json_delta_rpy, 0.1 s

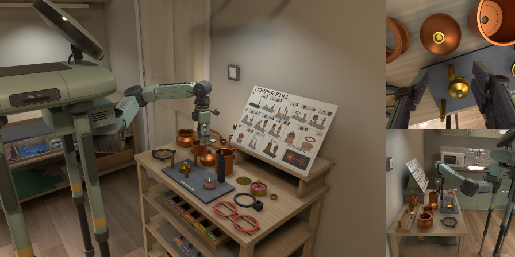R 661 -50 156, -1 -1 -100, -31 -95 1, 60. Base. Camera -121 -1011 715, 56 74 -38, 80 -61 0

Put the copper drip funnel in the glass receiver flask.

{"arm": {"position": {"x": 18.9, "y": 7.1, "z": -0.7}, "rotation": {"roll": 0.0, "pitch": 0.1, "yaw": 6.6}}}
